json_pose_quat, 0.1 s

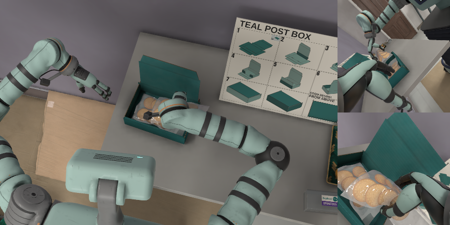R 547 -59 104, -1 -1 -100, 100 -2 -1, 46, tips 13 10 105, 18 67 105, 4 70 105. L 544 210 103, -2 -17 -98, 11 98 -17, 75, tips 12 5 105, 18 -83 106, 3 -83 106. Base. Camera -71 -190 1413, 42 11 -90, 24 -97 0
{"right": {"position": [0.547, -0.059, 0.104], "rotation": [0.001, -0.712, -0.702, 0.005], "gripper": 0.046, "thumb": [0.013, 0.010, 0.105], "index": [0.018, 0.067, 0.105], "middle": [0.004, 0.070, 0.105]}, "left": {"position": [0.544, 0.210, 0.103], "rotation": [0.005, -0.056, -0.995, 0.087], "gripper": 0.075, "thumb": [0.012, 0.005, 0.105], "index": [0.018, -0.083, 0.106], "middle": [0.003, -0.083, 0.106]}, "base": [0.000, 0.000, 0.000]}

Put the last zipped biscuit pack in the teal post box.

{"right": {"position": [0.561, -0.013, 0.094], "rotation": [-0.001, -0.748, -0.663, 0.002], "gripper": 0.045, "thumb": [0.013, 0.011, 0.105], "index": [0.018, 0.066, 0.105], "middle": [0.004, 0.070, 0.106]}, "left": {"position": [0.543, 0.211, 0.103], "thumb": [0.012, 0.004, 0.105], "middle": [0.003, -0.084, 0.106]}}
